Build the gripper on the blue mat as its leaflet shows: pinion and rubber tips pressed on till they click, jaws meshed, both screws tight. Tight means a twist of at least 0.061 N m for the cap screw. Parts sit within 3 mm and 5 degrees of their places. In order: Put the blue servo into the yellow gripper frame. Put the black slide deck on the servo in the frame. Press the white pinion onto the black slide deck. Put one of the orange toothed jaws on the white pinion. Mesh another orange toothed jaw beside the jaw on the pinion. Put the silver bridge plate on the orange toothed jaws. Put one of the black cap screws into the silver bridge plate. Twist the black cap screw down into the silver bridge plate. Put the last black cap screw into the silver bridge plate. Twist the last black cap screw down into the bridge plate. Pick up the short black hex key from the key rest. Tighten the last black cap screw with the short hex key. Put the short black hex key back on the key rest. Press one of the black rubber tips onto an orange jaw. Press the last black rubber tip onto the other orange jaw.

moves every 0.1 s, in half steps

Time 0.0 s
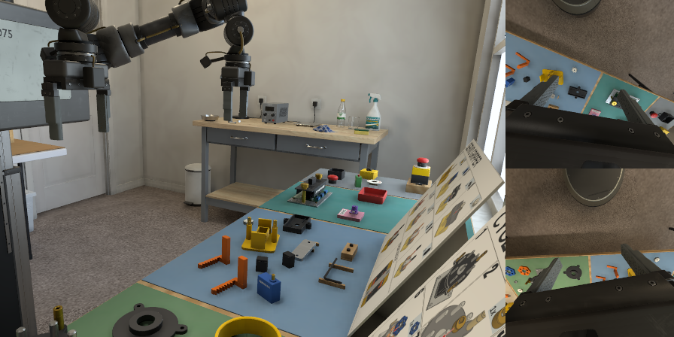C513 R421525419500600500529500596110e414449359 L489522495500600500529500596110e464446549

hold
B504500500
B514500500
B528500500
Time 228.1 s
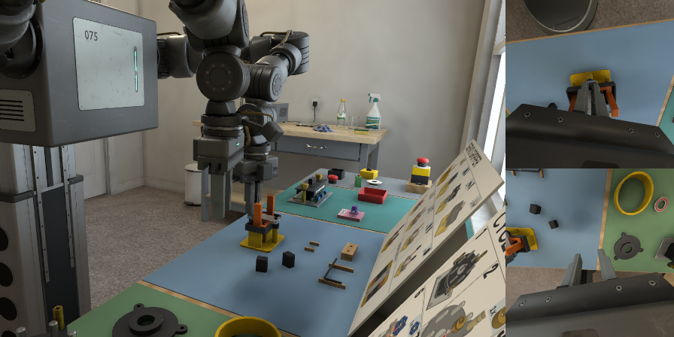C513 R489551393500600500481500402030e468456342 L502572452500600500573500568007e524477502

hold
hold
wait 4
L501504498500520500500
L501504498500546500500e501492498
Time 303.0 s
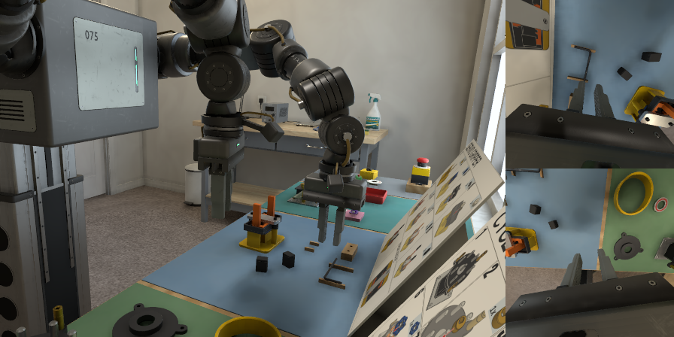C513 R489551393500600500481500402030e468456342 L541576418499600500411499546018e512478467

L511544489e490550483
L509522495e495532491
L505518498500500500500
L505512498
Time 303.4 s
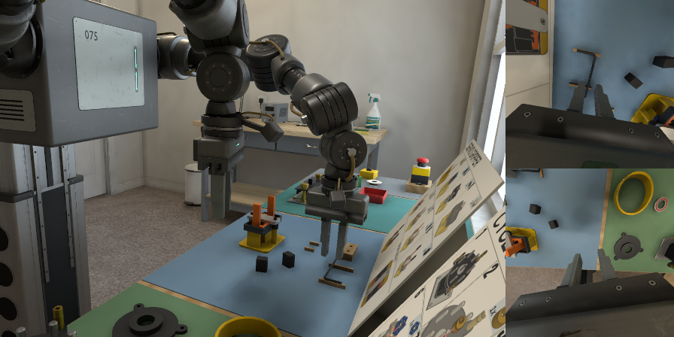C513 R489551393500600500481500402030e468456342 L543581417500600500411500546018e510486464

L503508499
hold
hold
hold
hold
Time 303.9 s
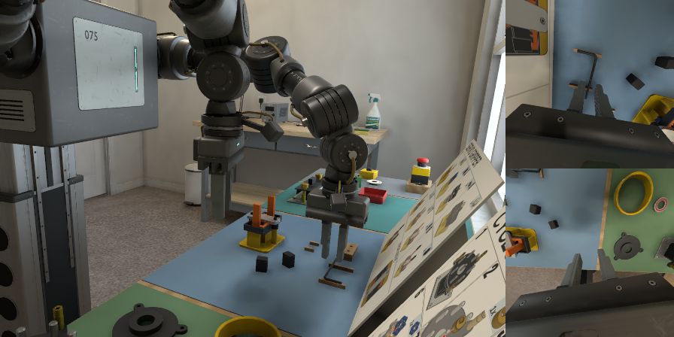C513 R489551393500600500481500402030e468456342 L543582417500600500411500546018e510487464

hold
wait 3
L500504500
L500508500
L500514500
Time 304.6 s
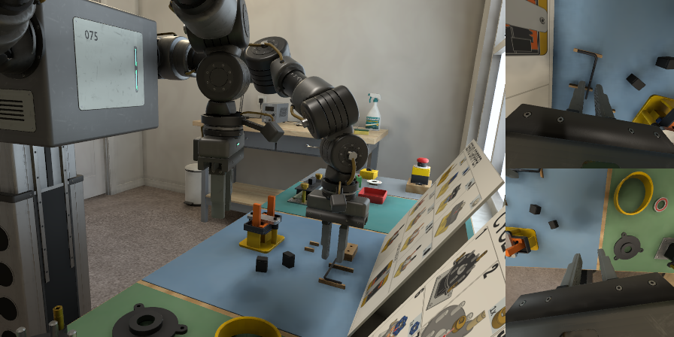C513 R489551393500600500481500402030e468456342 L543582417500600500411500546018e509488463

L500516500
L500520500
L500518500
L500514500
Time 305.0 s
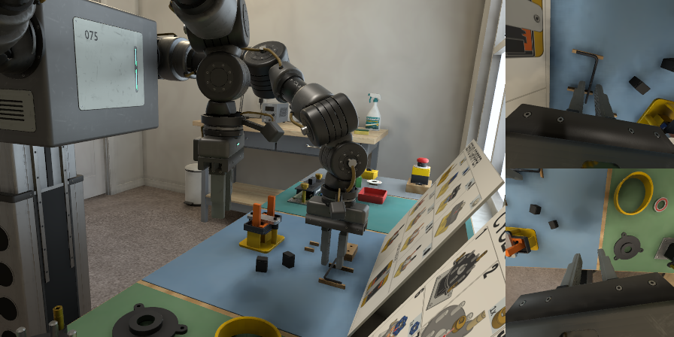C513 R489551393500600500481500402030e468456342 L543586416500600500411500546018e509491462

L500510500
L500506500
L502504501
L500502500
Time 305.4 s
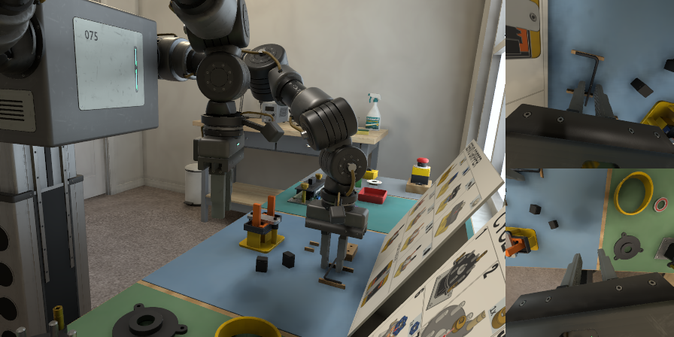C513 R489551393500600500481500402030e468456342 L543587416500600500411500546018e508492462

hold
hold
hold
L500500500500500500482
hold
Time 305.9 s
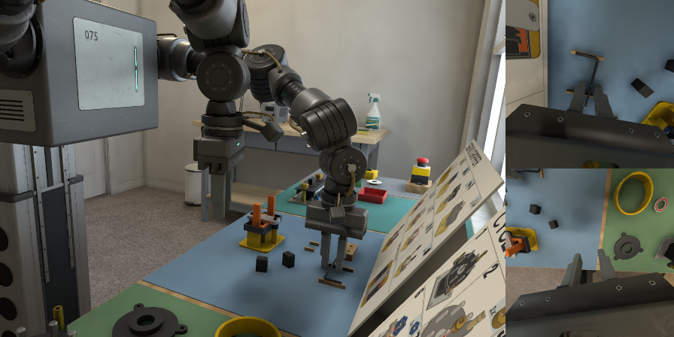C513 R489551393500600500481500402030e468456342 L543588416500600500411500546010e508492462

hold
hold
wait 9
L499488502
L499474502
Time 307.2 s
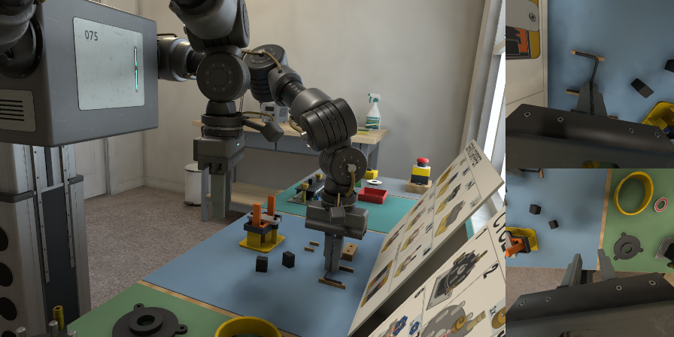C513 R489551393500600500481500402030e468456342 L543587416500600500411500546003e508492462

L499456502
L497452501495500502500
L496460500484498506500
L495476502471496512500
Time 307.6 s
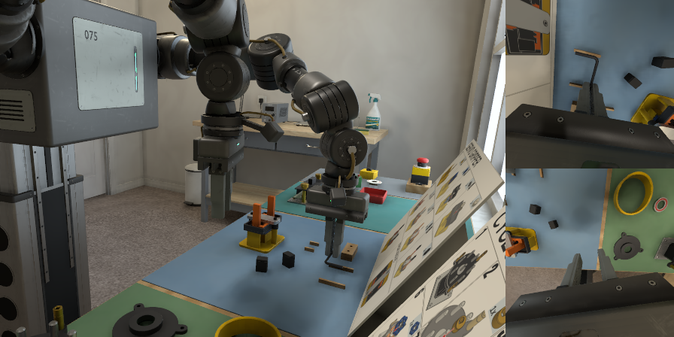C513 R489551393500600500481500402030e468456342 L543579416499600496411501545003e512485468

L493484501463494515500
L493486501462494514500
L490486498460494513500
L490486498460496513500
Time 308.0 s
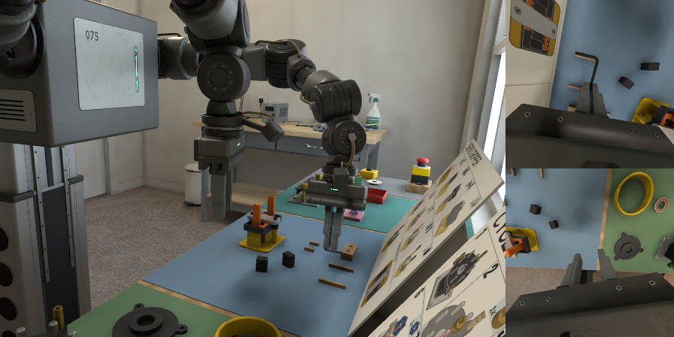C513 R489551393500600500481500402030e468456342 L541576417491596472409503542003e521485487

L489486500459494515500
L490486502461494516500
L492486503461494516500
R501500503500500500490 L492486503462496514500
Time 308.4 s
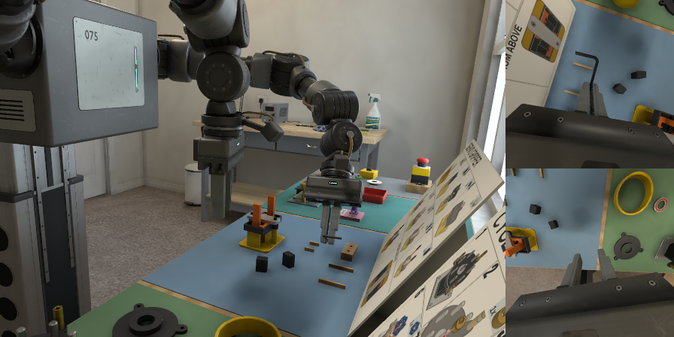C513 R489551393500600500481500402030e468456342 L540573417484584448407505537003e524492505

R511498509 L490484502460496513500
R525494517 L490484504460494513500
R547490533500502500500 L493482506462494514500
R562488543 L493482506462494514500
